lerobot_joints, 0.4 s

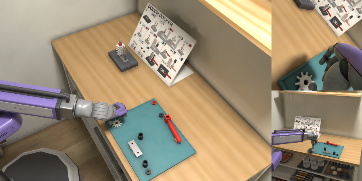R joints 50 82 34 35 -65 -70, 483 -360 56, 0 0 -100, 99 16 0, 25, tips 16 18 106, 16 79 105, 7 36 86, -8 31 78, -18 32 70. Torso joints 708. Base. Camera 29 -940 1172, 45 44 -78, 70 -71 0
{"j1.pos": 50.4, "j2.pos": 81.9, "j3.pos": 33.6, "j4.pos": 34.9, "j5.pos": -65.3, "j6.pos": -69.7, "grip.pos": 27, "thumb_x.pos": 16.2, "thumb_y.pos": 17.9, "thumb_z.pos": 106.2, "index_x.pos": 16.1, "index_y.pos": 78.7, "index_z.pos": 105.3, "middle_x.pos": 6.7, "middle_y.pos": 36.5, "middle_z.pos": 86.2, "ring_x.pos": -8.4, "ring_y.pos": 31.2, "ring_z.pos": 77.9, "little_x.pos": -18.4, "little_y.pos": 32.0, "little_z.pos": 69.9, "t1.pos": 708.1, "forward.pos": 0.0, "left.pos": 0.0, "turn_left.pos": 0.0}

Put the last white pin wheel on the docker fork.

{"j1.pos": 51.3, "j2.pos": 78.5, "j3.pos": 39.0, "j4.pos": 35.7, "j5.pos": -63.0, "j6.pos": -72.6, "grip.pos": 26, "thumb_x.pos": 15.8, "thumb_y.pos": 18.0, "thumb_z.pos": 106.5, "index_x.pos": 16.1, "index_y.pos": 78.8, "index_z.pos": 105.3, "middle_x.pos": 6.7, "middle_y.pos": 36.5, "middle_z.pos": 86.3, "ring_x.pos": -8.4, "ring_y.pos": 31.3, "ring_z.pos": 77.0, "little_x.pos": -18.2, "little_y.pos": 32.1, "little_z.pos": 70.3, "t1.pos": 708.2, "forward.pos": 0.0, "left.pos": 0.0, "turn_left.pos": 0.0}
